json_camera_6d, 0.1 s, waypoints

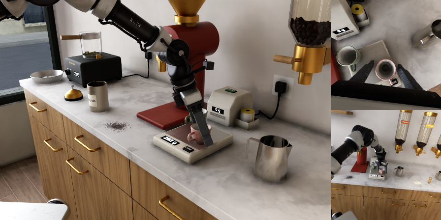R 116 74 940, 35 84 41, 17 37 -91, 88. Camera 479, -1 -93 -37
{"arm": {"position": [0.116, 0.074, 0.940], "rotation": [0.922, -0.387, 0.011, 0.168, 0.373, -0.913], "gripper": 0.088}}

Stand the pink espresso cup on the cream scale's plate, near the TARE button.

{"arm": {"position": [0.102, 0.033, 0.921], "rotation": [0.919, -0.394, 0.021, 0.177, 0.363, -0.915], "gripper": 0.088}}
